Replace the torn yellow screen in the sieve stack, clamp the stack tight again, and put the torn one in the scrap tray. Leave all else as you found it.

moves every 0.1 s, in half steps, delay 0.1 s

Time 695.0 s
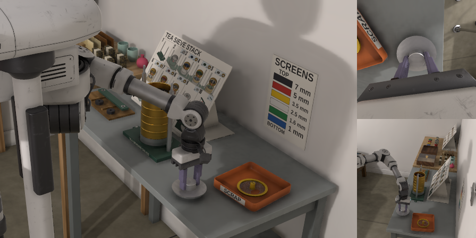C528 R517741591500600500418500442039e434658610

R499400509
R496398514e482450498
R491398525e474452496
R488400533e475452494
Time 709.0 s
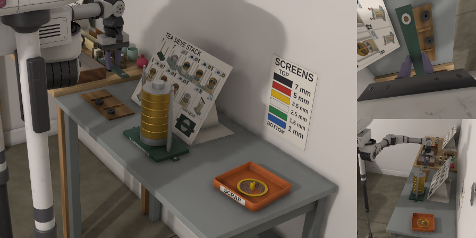C528 R445710735500600500417500444027e395648662

R516428472e488468492
R520432465e487474491
R524436458498500499500e490472494
R528442452
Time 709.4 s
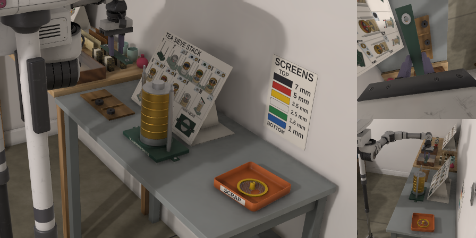C528 R449694728500600500417500445027e392641661

R532450447
R533456445500498500500
R535462442
R536468436
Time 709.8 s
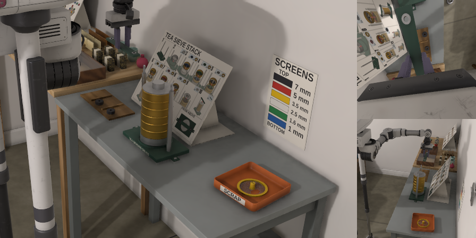C528 R456684717500600501417500444027e390634659

R538472434
R538476434
R539480435
R540484433
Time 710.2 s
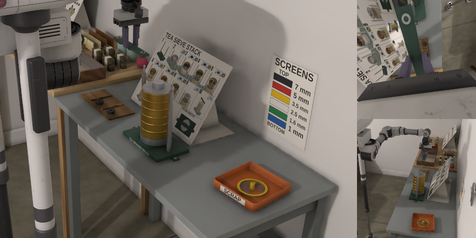C528 R465678702500600500417500444027e389630658

R539488432
R540490430498498499500
R541494432
R541498432
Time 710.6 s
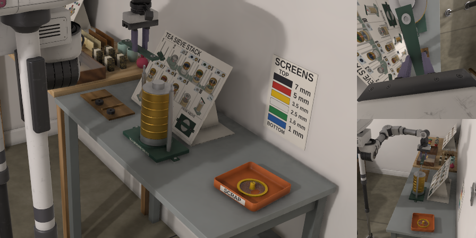C528 R474676687500600500418500443027e390627658

R540502430
R539504432
R536506440
R532508447
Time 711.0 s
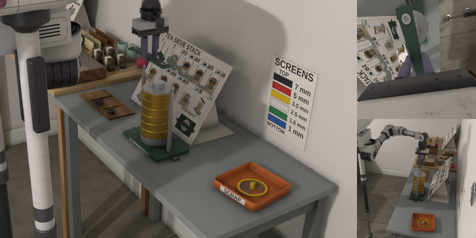C528 R483677673500600500418500443027e395626659

R526512455
R521514464
R513516475
R509516487
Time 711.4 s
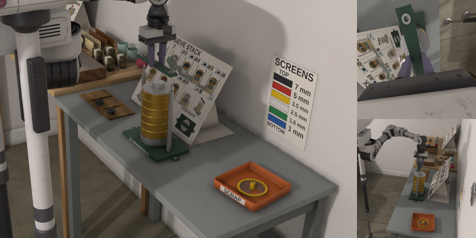C528 R488680664500600500418500443027e399625660

R503518495
R501518498
R500512500
hold
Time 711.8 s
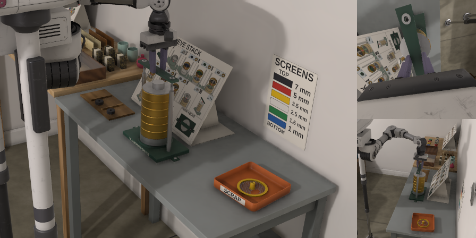C528 R489683662500600500418500443027e400627661

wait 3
R500502500
R500506500
R500510500
R500510500
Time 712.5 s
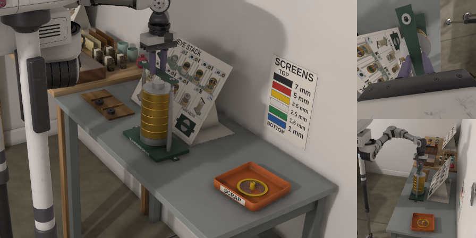C528 R489684662500600500418500443027e400627661

R500510500
R500510500
R500510500500498500500
R500510500
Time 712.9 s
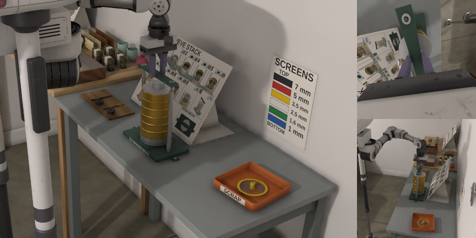C528 R489687662500600500418500443027e400629662

R500510500
R500510500
R500510500
R498510499
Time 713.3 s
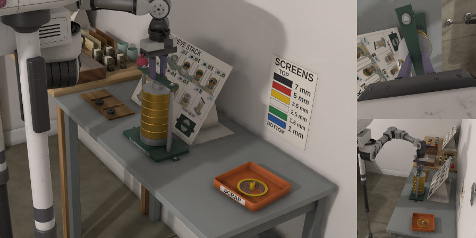C528 R489689663500600500418500442027e400630662

R498510499
R500510500
R500508500
hold
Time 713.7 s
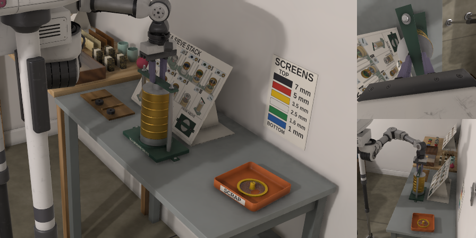C528 R489692663500600500418500443027e400631662

R498502499500500500500
hold
hold
R500500500
R500500500500500500519
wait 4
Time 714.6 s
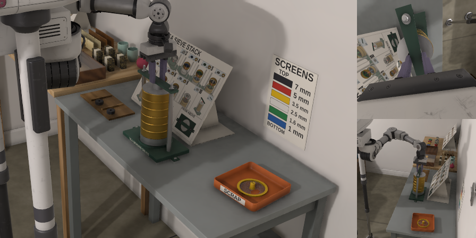C528 R489692663500600500418500443027e400631662

hold
hold
hold
R500478500
R500458500500498500503
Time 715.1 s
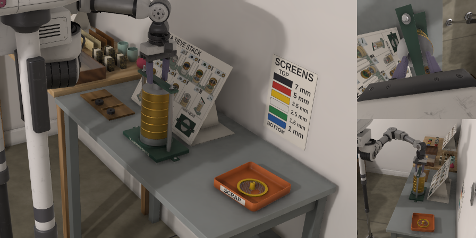C528 R489692663500600500418500443046e400631662

R496450502500490500500
R493452507500478500500
R478462526500470500500
R459474545500464500500
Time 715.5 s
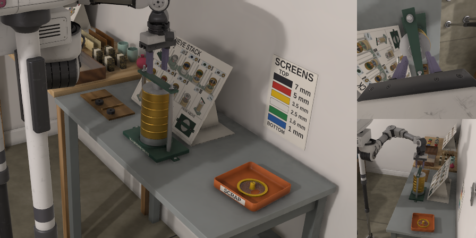C528 R488682663500600500423500436046e399626661

R443484563500450500500
R433492576500438500500
R428502582499432502500
R427512584499430502500
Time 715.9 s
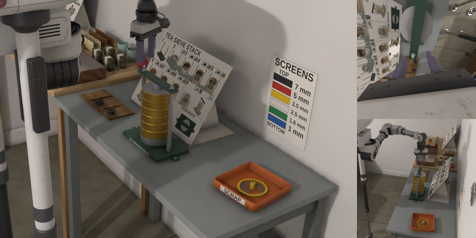C528 R477678676500600500451500413049e390623656

R429524581500426500500
R432534577502424501500
R435548572502424501500
R440560568502422501500
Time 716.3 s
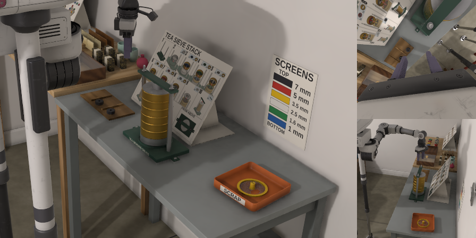C528 R461683693500600499505499400049e382624652

R448574559500422500500
R457586549500424500500
R467598536502426501500
R479604525502428501500
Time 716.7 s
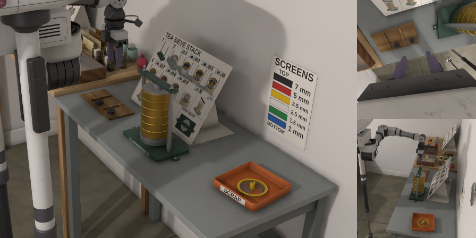C528 R449698706500600499560499420049e380630652

R490608512502430501500
R495608504502434501500
R499604502502442501500
R500596500500450500500
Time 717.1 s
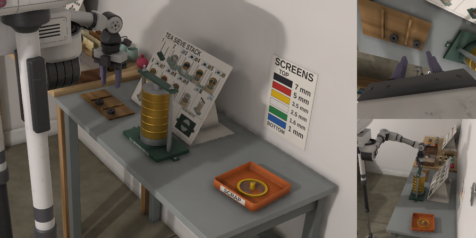C528 R446722710500600500592500462049e381640655

R501576498501468498500
R500550500503484499500
R500524500502494501500
hold
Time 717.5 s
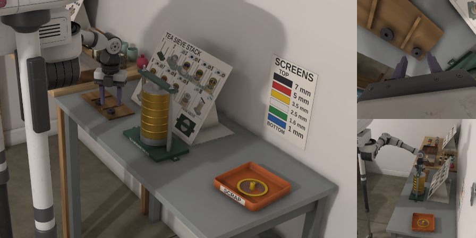C528 R446739710500600500599500487049e382648656

R500500500500500500500
hold
hold
R501518498
R501536498
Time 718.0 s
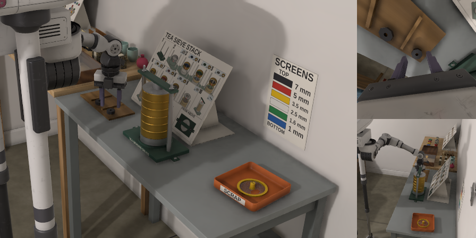C528 R446740710500600500599500488049e383649657

R500536500
R500524500
R500512500
hold
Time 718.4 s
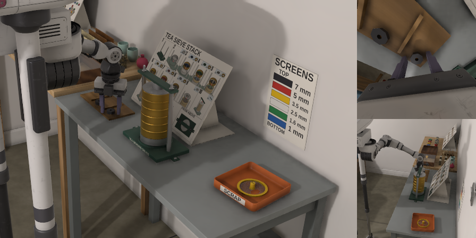C528 R446746710500600500599500488049e384653657

hold
R500500500500500500469
hold
hold
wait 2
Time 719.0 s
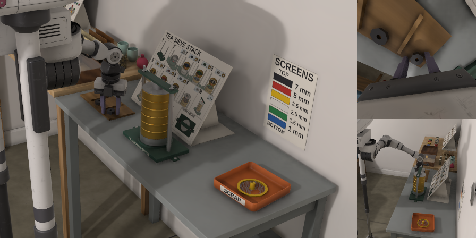C528 R446747710500600500599500488035e384653657

hold
hold
hold
R500478500
R500454500500498500500
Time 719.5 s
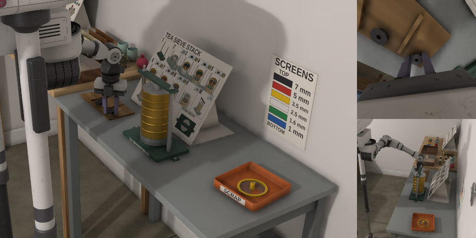C528 R446746710500600500599500488029e384653657

R500426500500488500500
R500406500500478500500
R499394502500466500500
R500392500498456499500
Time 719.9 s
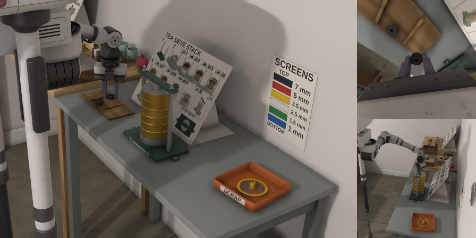C528 R446729710500600501600500500029e382644656

R502392497498448499500
R507392493499444502500e499444487
R518394483499442502500e505444489
R530402472500440500500e510438488
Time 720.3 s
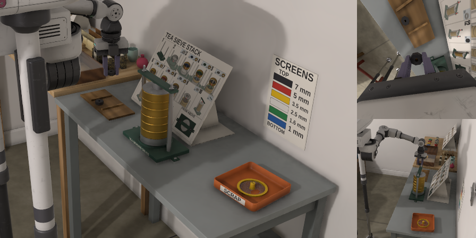C528 R447705709500600500592500539029e380631653

R543412459500440500500e515438488
R553424446498440499500e512468496
R563438438498442499500e513494506
R566452433498444499500e520498510
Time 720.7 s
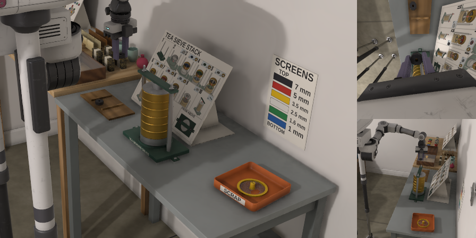C528 R457686699500600501565499576029e382619651

R571464429499448502500e528500516
R570476428499452502500e533502519
R560492439498464499500e531498515
R544504457498474499500e524494511
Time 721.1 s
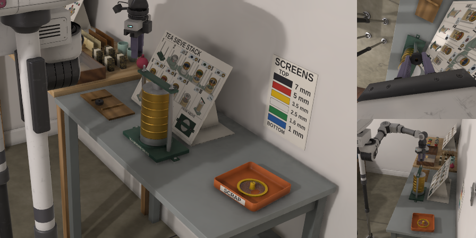C528 R472680684500600500533500594029e388619654

R524516477500486500500
R508524491
R501518498
hold
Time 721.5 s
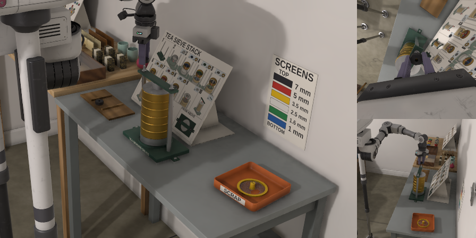C528 R477683679500600500525500597029e392619655

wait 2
R500502500
R500506500500498500500
R500510500
R500512500
